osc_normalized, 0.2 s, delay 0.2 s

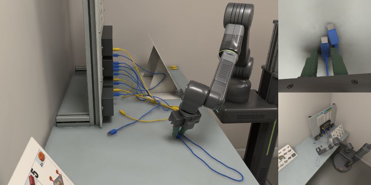R 462 393 24, 11 -34 -93, -95 -32 0, 23. Base. Camera 714 1318 613, -9 -91 -40, -100 9 2

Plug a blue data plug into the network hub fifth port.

[0.000, 0.000, 0.000, 0.000, 0.000, 0.000, 0.57, 0.000, 0.000, 0.000]
